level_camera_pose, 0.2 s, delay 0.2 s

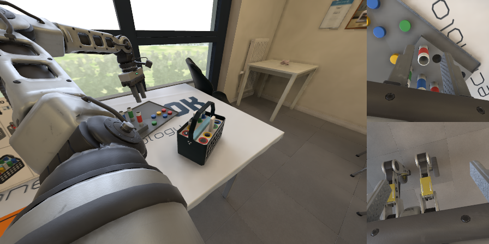R 369 144 -91, 0 100 0, 53 0 -85, 110. L -197 242 527, 18 98 -4, -21 0 -98, 38. Base. Head 58 36. Camera 1191, 0 59 81, 100 0 0
R592536227500600500553500415110 L451561382518598496479500402038 B500500500 E500500

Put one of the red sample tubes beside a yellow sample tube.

L442567383518598501504500400038
